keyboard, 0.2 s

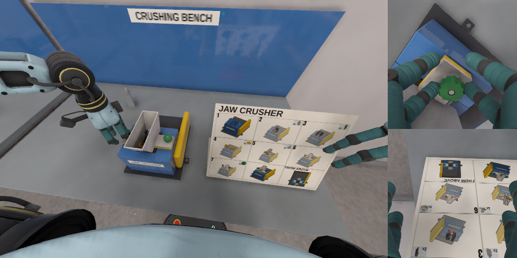R 387 272 124, 0 100 0, -100 0 9, 112, tips 19 -66 131, 19 66 131, -19 66 131, -19 -66 131. L -252 361 252, 0 100 0, -53 0 85, 24, tips 19 20 131, 19 -20 131, -19 -21 131, -19 20 131. Camera 543, 0 79 61, 100 0 0

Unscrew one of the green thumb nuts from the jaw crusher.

L> a1 w4 e14 z16 thumb 0 3 0 index 0 -3 0 middle 0 -7 0 ring 0 6 -1
